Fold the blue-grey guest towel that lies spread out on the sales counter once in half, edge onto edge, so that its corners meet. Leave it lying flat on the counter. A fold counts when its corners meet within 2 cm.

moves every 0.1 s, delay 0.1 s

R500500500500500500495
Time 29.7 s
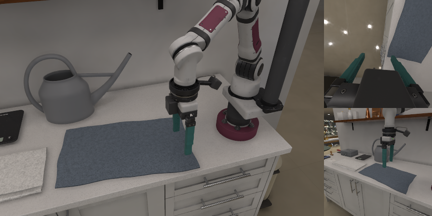C536 R510618374500600500472500596080

R495505509
R486512522500501500491
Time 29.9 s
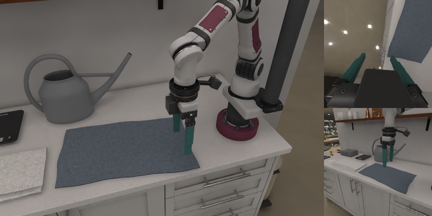C536 R510619374500600500471500596075

R479519534500502500500
R475522541500502500493
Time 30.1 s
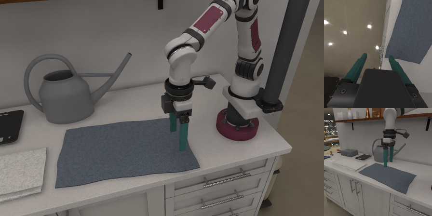C536 R507622380500600500472500596068

R473524544500502500500
R472524545501502500493
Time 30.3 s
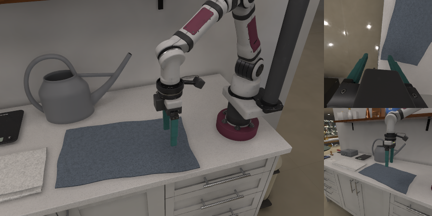C536 R500628391501600499474501597061

R472525545501502501500
R472525545501502501493
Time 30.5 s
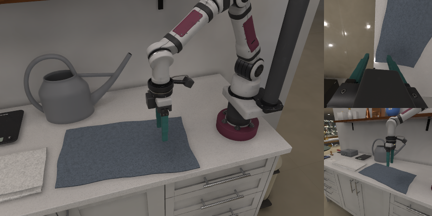C536 R496632398501600499475501597054

R473525545501502501500
R472524545501502501493
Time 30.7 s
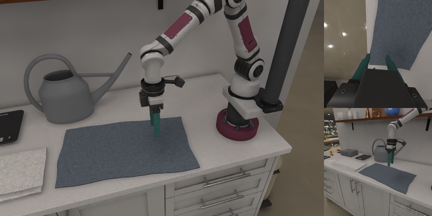C536 R490637407501600499477501597047

R472524545501502501500
R472525545501502501494
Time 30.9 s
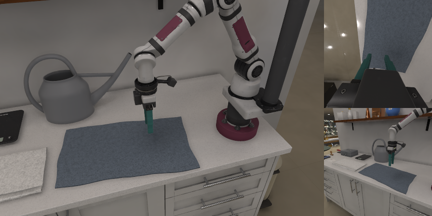C536 R483643419501600499478501598040

R472525545
R472525545501502501496
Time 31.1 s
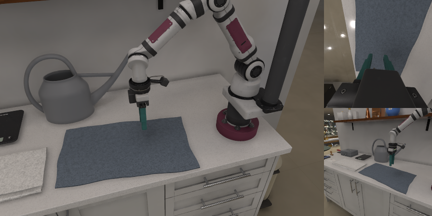C536 R479647426501600499479501598034

R472525545
R472525545501502501500
